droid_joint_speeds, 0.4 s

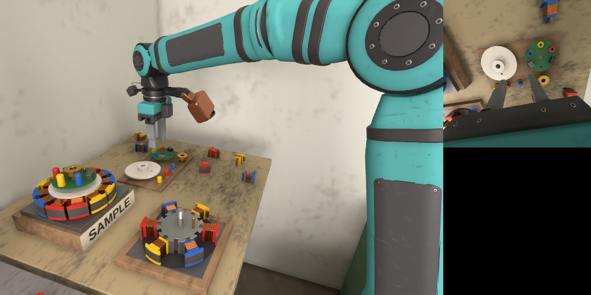R joints 10 10 94 0 76 151, 744 -117 102, -1 0 -100, 33 -95 -1, 45. Base. Camera 215 364 408, 49 -77 -42, -83 -56 6

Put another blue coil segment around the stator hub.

[0.05, 0.36, -0.49, -0.01, 0.14, 0.09, 0.57, 0.000, 0.000, 0.000]
